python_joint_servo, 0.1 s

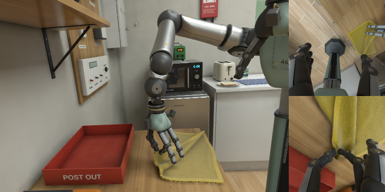R joints -62 140 36 97 -51 17 49, 557 -325 53, 2 2 -100, -7 100 2, 1, tips 0 -10 145, 23 82 144, 0 9 146, -23 82 144. L joints 140 5 -114 92 -69 49 -94, 485 -17 336, 0 0 -100, 0 -100 0, 126, tips 0 76 145, 23 -74 147, 0 -74 147, -23 -74 147. Torso joints 773. Camera 970 87 414, -64 -73 -26, -74 67 -7
right.servo_j([-1.081, 2.449, 0.622, 1.687, -0.884, 0.294, 0.851])
right.gripper.move(0.001)
right.move_thumb(0.000, -0.010, 0.145)
right.move_index(0.023, 0.082, 0.144)
right.move_middle(0.000, 0.009, 0.146)
right.move_ring(-0.023, 0.082, 0.144)
left.servo_j([2.437, 0.079, -1.995, 1.602, -1.206, 0.850, -1.649])
left.gripper.move(0.126)
left.move_thumb(0.000, 0.076, 0.145)
left.move_index(0.023, -0.074, 0.147)
left.move_middle(0.000, -0.074, 0.147)
left.move_ring(-0.023, -0.074, 0.147)
torso.move(0.773)

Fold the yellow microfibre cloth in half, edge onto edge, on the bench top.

right.servo_j([-1.045, 2.458, 0.661, 1.787, -0.917, 0.219, 1.010])
right.gripper.move(0.000)
right.move_thumb(0.000, 0.020, 0.126)
right.move_index(0.023, 0.080, 0.144)
right.move_middle(0.000, -0.036, 0.113)
right.move_ring(-0.023, 0.080, 0.144)
left.servo_j([2.436, 0.078, -1.996, 1.600, -1.206, 0.850, -1.650])
